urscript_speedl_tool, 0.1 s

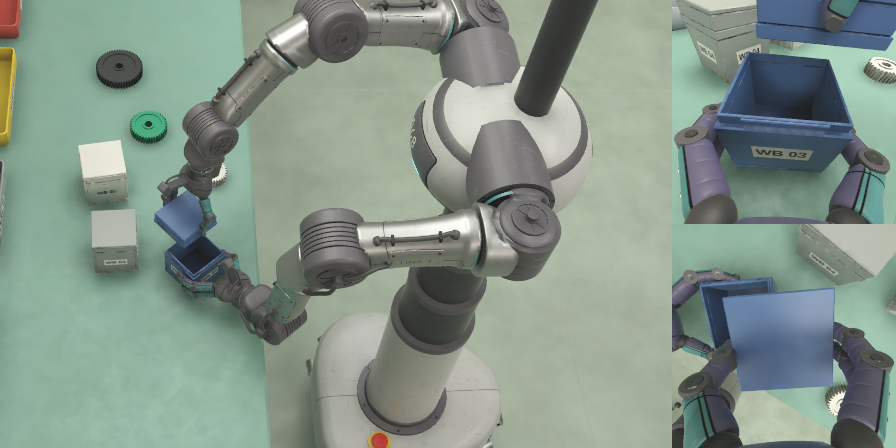R -71 1320 893, -18 97 -19, -72 0 69, 60, tips 0 -37 96, 8 35 97, -8 35 97. L -46 1383 843, -70 31 65, 68 0 73, 60, tips 0 36 96, 8 -36 97, -8 -36 97. Camera 1415, 10 82 56, 99 -12 0

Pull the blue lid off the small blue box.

speedl(in_tool([-0.098, 0.172, 0.101, 0.00, 0.00, 0.00]), a=5) # right
rq_move(117) # right
set_thumb([0.000, 0.009, -0.010]) # right
set_index([0.000, 0.000, 0.000]) # right
set_middle([0.000, 0.000, 0.000]) # right
speedl(in_tool([0.000, 0.000, 0.000, 0.00, 0.00, 0.00]), a=5) # left
rq_move(116) # left
set_thumb([0.000, 0.000, 0.000]) # left
set_index([0.000, 0.000, 0.000]) # left
set_middle([0.000, 0.000, 0.000]) # left
